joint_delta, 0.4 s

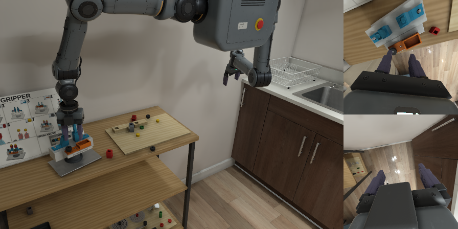R joints -14 -4 24 113 19 -80 -43, 350 -445 164, 24 -20 -95, -3 -98 20, 94. L joints 2 98 -64 94 -28 4 -116, 189 642 167, 0 1 -100, -46 -89 -1, 46. Torso joints 776. Base. Camera -788 855 775, 72 -52 -47, -57 -82 4

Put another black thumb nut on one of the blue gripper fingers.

L497514486662513372631500 B500500500
